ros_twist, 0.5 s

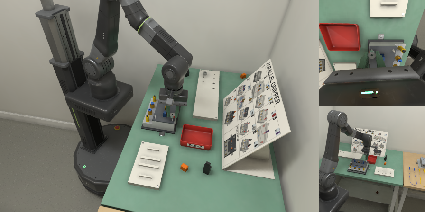R 519 -107 100, 0 0 -100, -94 -33 0, 22. Base. Camera 773 -735 774, -33 65 -68, 89 45 -1

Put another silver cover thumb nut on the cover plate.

twist: {linear: {x: -0.002, y: 0.001, z: -0.009}, angular: {x: 0.00, y: 0.00, z: -0.01}}
gripper: {position: 0.000}
cmd_vel: {linear: {x: 0.000, y: 0.000}, angular: {z: 0.000}}
